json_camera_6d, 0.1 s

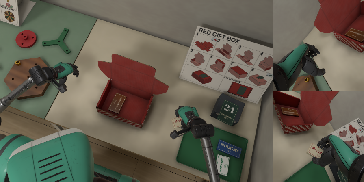R 199 134 1149, -1 40 92, -26 -89 38, 40, tips 16 17 124, 21 73 125, 4 73 125, -13 72 122, -27 69 110. L -311 -50 1206, -2 40 92, -59 74 -33, 62, tips 15 -9 125, 21 -85 126, 4 -86 125, -13 -86 122, -27 -88 109. Base. Camera 1226, 2 -40 -92
{"right": {"position": [0.199, 0.134, 1.149], "rotation": [-0.966, 0.232, -0.113, -0.258, -0.886, 0.385], "gripper": 0.040, "thumb": [0.016, 0.017, 0.124], "index": [0.021, 0.073, 0.125], "middle": [0.004, 0.073, 0.125], "ring": [-0.013, 0.072, 0.122], "little": [-0.027, 0.069, 0.110]}, "left": {"position": [-0.311, -0.050, 1.206], "rotation": [0.807, 0.549, -0.216, -0.590, 0.735, -0.334], "gripper": 0.062, "thumb": [0.015, -0.009, 0.125], "index": [0.021, -0.085, 0.126], "middle": [0.004, -0.086, 0.125], "ring": [-0.013, -0.086, 0.122], "little": [-0.027, -0.088, 0.109]}, "base": [0.000, 0.000, 0.000]}

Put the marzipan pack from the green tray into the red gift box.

{"right": {"position": [0.178, 0.128, 1.147], "rotation": [-0.907, 0.379, -0.185, -0.422, -0.834, 0.356], "gripper": 0.025, "thumb": [0.015, 0.032, 0.122], "index": [0.021, 0.064, 0.124], "middle": [0.004, 0.068, 0.124], "ring": [-0.013, 0.070, 0.121], "little": [-0.027, 0.069, 0.110]}, "left": {"position": [-0.311, -0.050, 1.206], "rotation": [0.807, 0.549, -0.216, -0.590, 0.735, -0.334], "gripper": 0.062, "thumb": [0.015, -0.009, 0.125], "index": [0.021, -0.085, 0.126], "middle": [0.004, -0.086, 0.125], "ring": [-0.013, -0.086, 0.122], "little": [-0.028, -0.087, 0.109]}, "base": [0.000, 0.000, 0.000]}
